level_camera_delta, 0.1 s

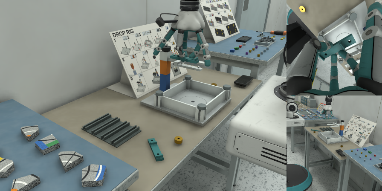R 144 241 832, 0 100 -1, 58 0 81, 22, tips 0 -19 146, 100 -33 140, 11 15 146, -11 15 146, -89 -29 145. Base. Camera 471, 0 42 91, 100 0 0

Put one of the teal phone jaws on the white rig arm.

R519497534501502499485t500506497i501500500m500495498r501495498l500500500 B500500500
